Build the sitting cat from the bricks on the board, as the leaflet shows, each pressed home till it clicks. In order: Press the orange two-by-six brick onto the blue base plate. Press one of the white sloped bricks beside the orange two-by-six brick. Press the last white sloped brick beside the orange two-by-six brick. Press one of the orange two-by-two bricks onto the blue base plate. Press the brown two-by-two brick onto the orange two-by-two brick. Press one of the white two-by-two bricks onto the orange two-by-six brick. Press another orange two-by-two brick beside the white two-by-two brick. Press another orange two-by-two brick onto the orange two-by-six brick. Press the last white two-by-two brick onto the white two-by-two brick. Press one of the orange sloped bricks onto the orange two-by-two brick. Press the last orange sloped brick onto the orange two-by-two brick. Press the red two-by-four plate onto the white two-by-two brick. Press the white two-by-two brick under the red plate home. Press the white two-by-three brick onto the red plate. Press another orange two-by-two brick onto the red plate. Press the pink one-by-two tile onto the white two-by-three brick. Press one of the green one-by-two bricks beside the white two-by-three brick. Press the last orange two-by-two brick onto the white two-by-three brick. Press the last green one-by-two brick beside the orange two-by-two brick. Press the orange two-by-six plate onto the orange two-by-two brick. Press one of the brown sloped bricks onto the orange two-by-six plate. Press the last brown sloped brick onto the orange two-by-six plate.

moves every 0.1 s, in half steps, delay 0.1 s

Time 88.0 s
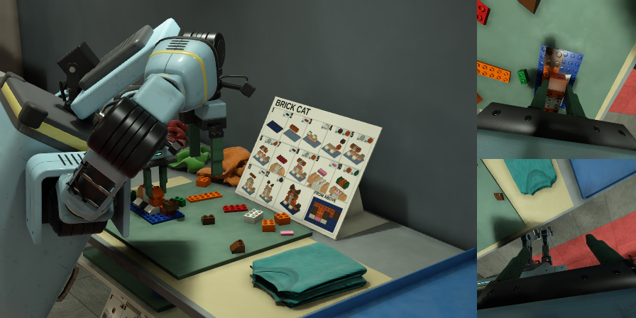C518 R479620608500600500538500407110e453585538 L440685742500600500416500445031e383631795

L500518500
hold
hold
L500508498
L500502498498500500514
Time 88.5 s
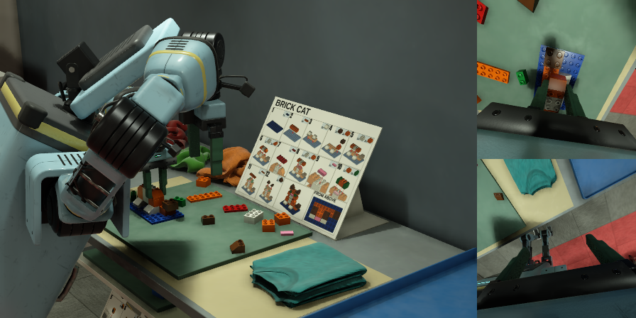C518 R479620608500600500538500407110e453585538 L440686742500600501416500445031e383632795

L500502498498500500510
L500502500
hold
hold
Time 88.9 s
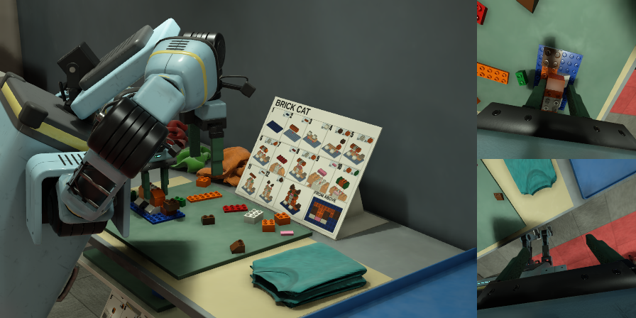C518 R479620608500600500538500407110e453585538 L440686742500600500416500445041e383632795

hold
L504472500500496500500
L516448501502490500503
L554456504502474500500
L592478507500456502500e573480485
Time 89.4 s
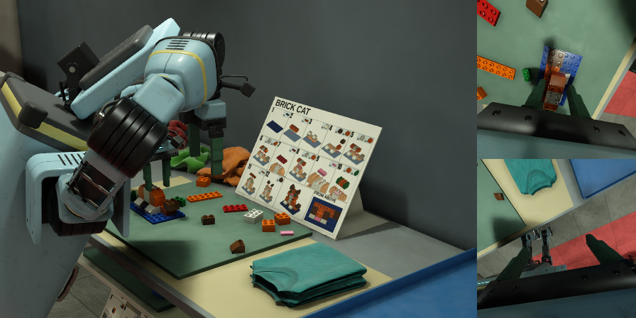C518 R479620608500600500538500407110e453585538 L442679742500600501420501440044e384630794

L606492508500442502500e584484478
L608498508500434500500e578490476
L604502508500430498500e574494473
L602504510502430498500e572494469
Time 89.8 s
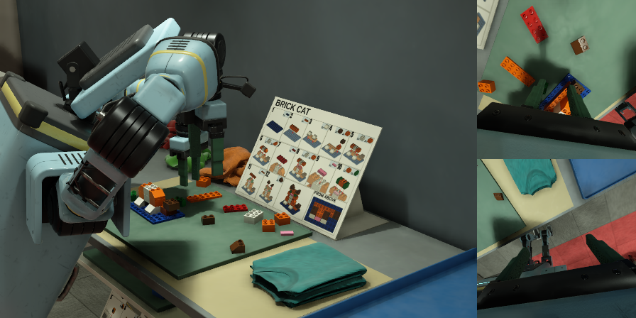C518 R479620608500600499538499407110e453584538 L465677744499600500454499411044e401627790

L604514510502432498500e573500463
L600524509500436498500e567506463
L578538506500448498500
L554548504500462498500
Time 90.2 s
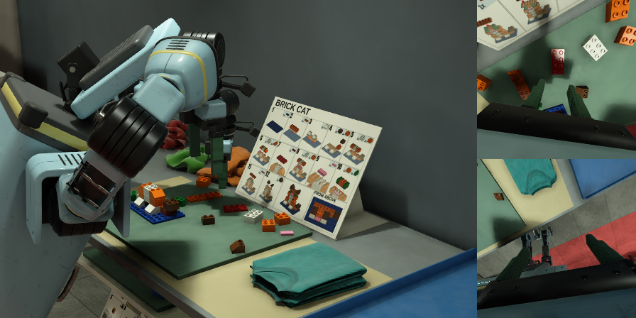C518 R479620608500600500538500407110e453584538 L488682746499600499505500400044e419627781

L528546504500476500500
L512534503502486498500
L504518502502494498500
hold
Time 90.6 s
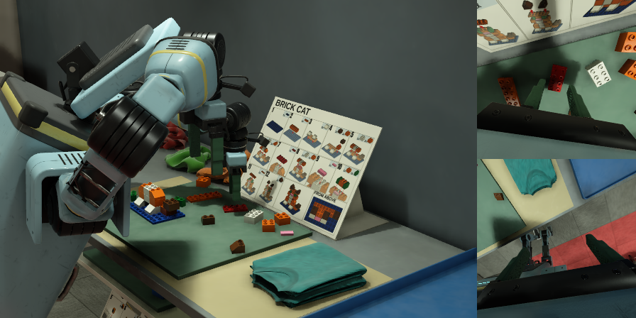C518 R479620608500600499538500407110e453584538 L492689747499600500518500402044e422631779

hold
hold
L500518498
L500534498
L500538498
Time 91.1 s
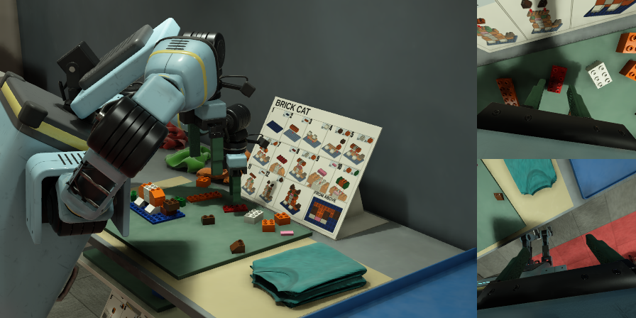C518 R479620608500600500538500407110e453584538 L492691746500600500518500402044e422632779

L500528500
L500518500
L500508502
L500504500
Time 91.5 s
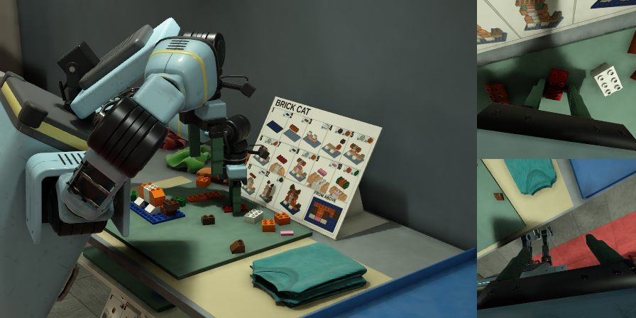C518 R479620608500600500538500407110e453584538 L492697746499600500518500402044e422635779

hold
hold
L500500500500500500460
L500500500500500500460
L500500500500500500460
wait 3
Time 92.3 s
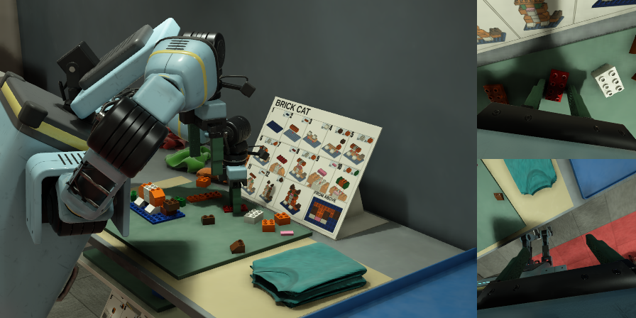C518 R479620608500600500538500407110e453584538 L492698746499600500518500402044e422635779

L500500500500500500460
L500500500500500500490
L500500500500500500490
L500500500500500500490
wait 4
L496474502500508500500
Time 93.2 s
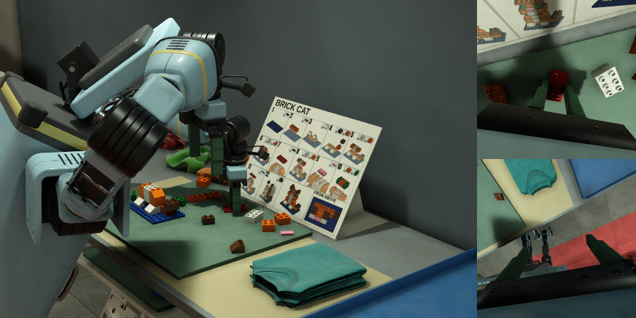C518 R479620608500600500538500407110e453584538 L492698746499600500518500402031e422635779

L490446501500518500500
L472426504500530500500
L449424506500542500500
L429436509500552500500
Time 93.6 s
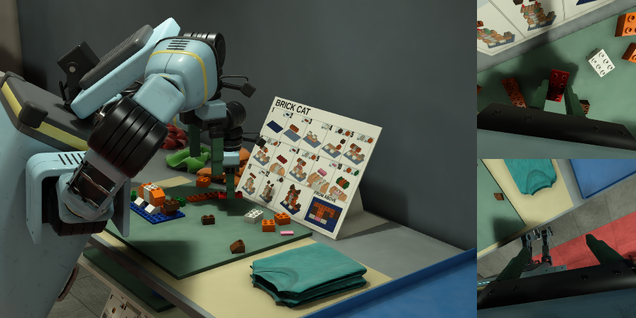C518 R479620608500600500538500407110e453584538 L488686747500600500500500400031e419631781

L415456508500556502500e435478535
L407474507500558502500e425486535
L403486505498560502500
L399496505500560502500
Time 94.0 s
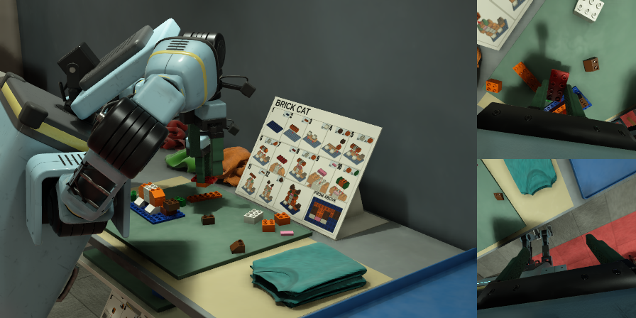C518 R479620608500600500538500407110e453585538 L466677749500600500453500412031e401626790

L397502504500556502500
L398502502500552502500
L400502503500548502500
L415504504500536502500
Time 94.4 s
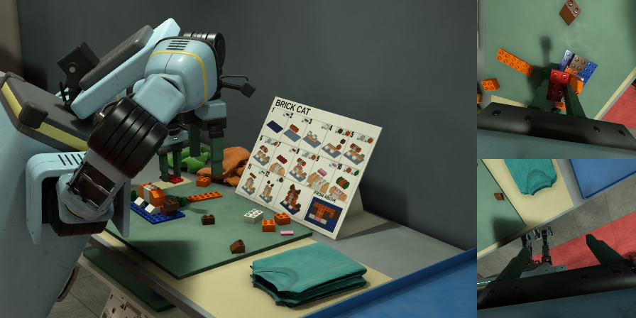C518 R479620608500600500538500407110e453585538 L444677749501600501423501437031e382629795

L438506501498522502500
L466510499498510502500
L488512499
L498508500
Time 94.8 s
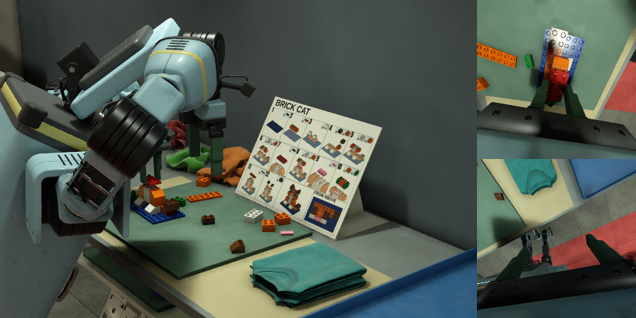C518 R479620608500600500538500407110e453585538 L435678750500600500416500445031e373631795

hold
hold
L502506498
L504510498
L504510498
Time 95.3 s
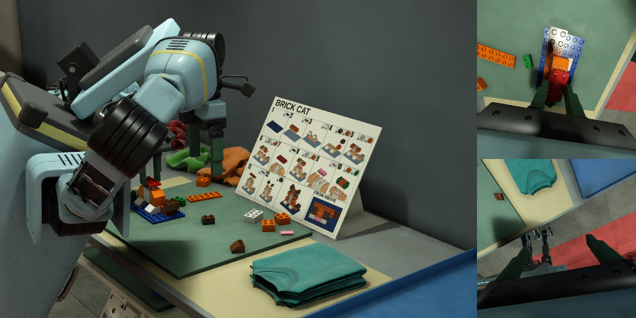C518 R479620608500600500538500407110e453585538 L436680749500600500416500445031e374631795

L502510498
L500512500e500494502
L500518502e494500500
L500524502e498504500
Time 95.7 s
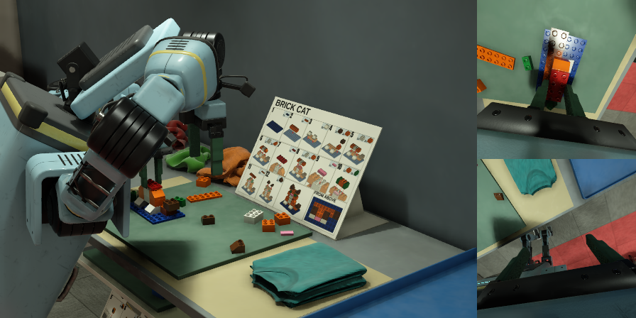C518 R479620608500600500538500407110e453585538 L436681749500600501416500445031e374631795

L500528500e502508498
L500528500
hold
L500518502500500500500
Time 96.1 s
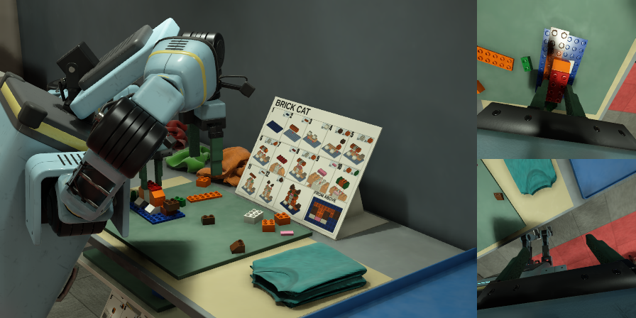C518 R479620608500600500538500407110e453585538 L436682749500600500416500445031e374631795

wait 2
L500510500
L500502500500500500514
L500500500500500500510
hold
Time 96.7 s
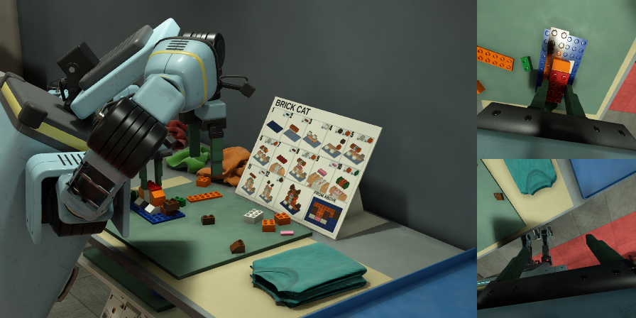C518 R479620608500600500538500407110e453585538 L436682749500600500416500445036e374631795

hold
hold
hold
L510476499
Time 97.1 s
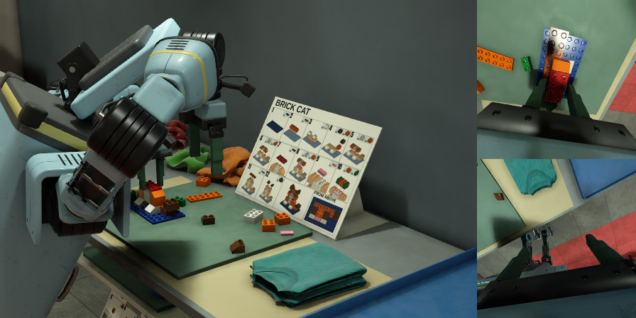C518 R479620608500600500538500407110e453585538 L436682749500600500416500445041e374631795

L525456494500496500519
L561466482500490500500
L596488471500486502500
L613500464500484502500e618482473
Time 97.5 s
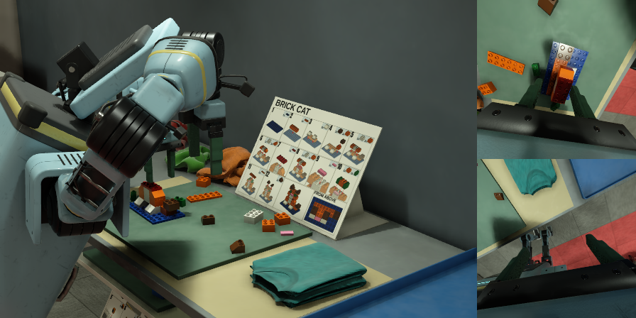C518 R479620608500600499538499407110e453584538 L445676747500600500419500441060e382628795

L615502462500480500500
L613500464500478498500
L611502466500476498500
L611504464500476498500
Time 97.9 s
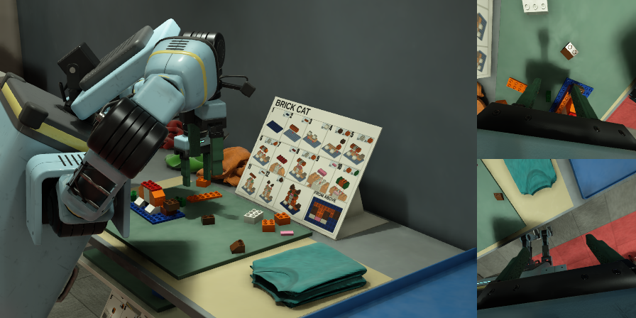C518 R479620608500600499538499407110e453585538 L470676739499600500429499430060e407626787

L613508464500476498500
L611518464500478498500
L603532467502480498500e575508433
L578544476502484498500
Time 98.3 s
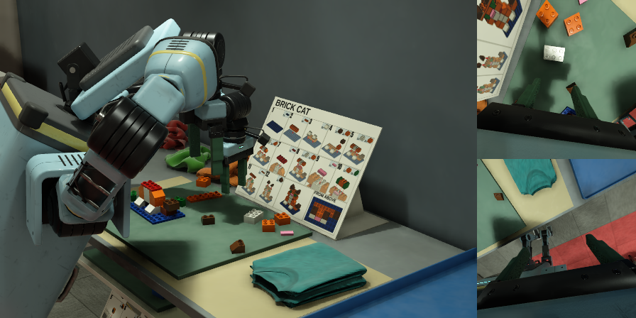C518 R479620608500600499538499407110e453585538 L494679731499600500442499418060e427626774

L553548482500490498500
L527546490500494498500
L510534499
L502518502500498498500
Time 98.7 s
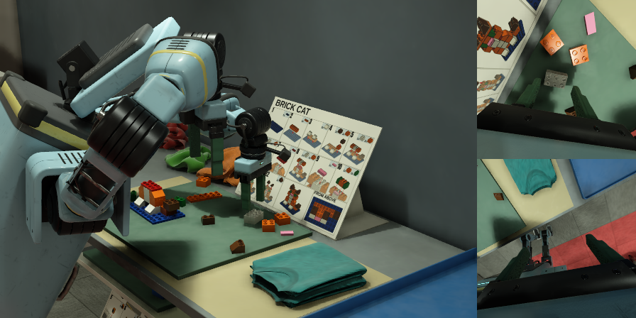C518 R479620608500600499538500407110e453584538 L504688727499600500448500414060e437630765

hold
hold
L500516502
L498530502
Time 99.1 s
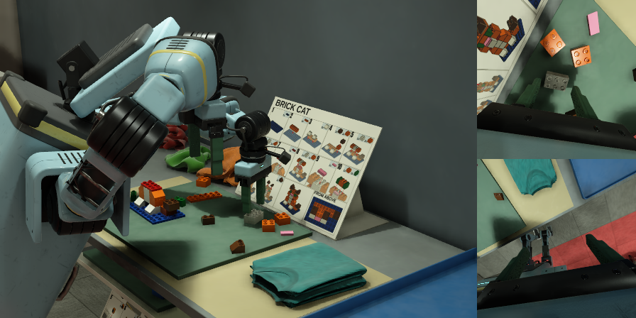C518 R479620608500600500538500407110e453584538 L504690727500600500449500414060e437632765

L498530502
L500522502500502500500
L500514500
L500508500
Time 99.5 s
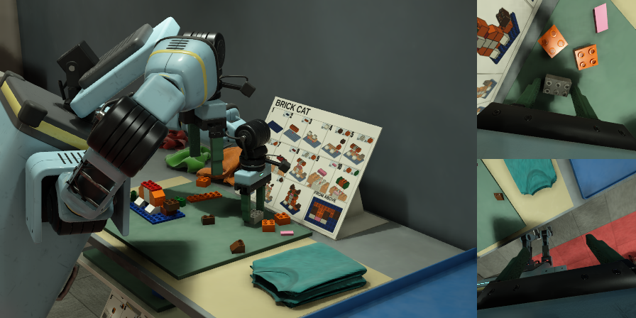C518 R479620608500600500538500407110e453584538 L504696728500600500448500415060e436634765

hold
hold
L500500500500500500460
L500500500500500500460
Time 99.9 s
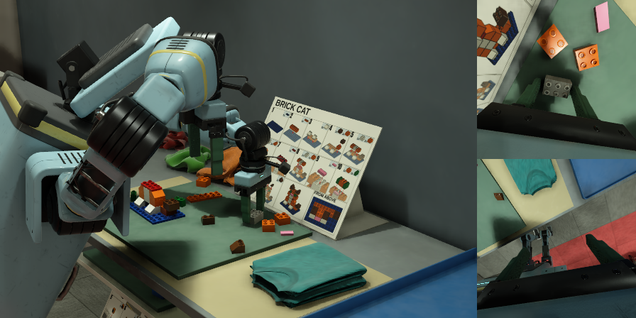C518 R479620608500600500538500407110e453584538 L504696728500600500448500415059e436635765

L500500500500500500460
L500500500500500500490
L500500500500500500490
L500500500500500500490
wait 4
L498474500500502500500
L492446503500504500500
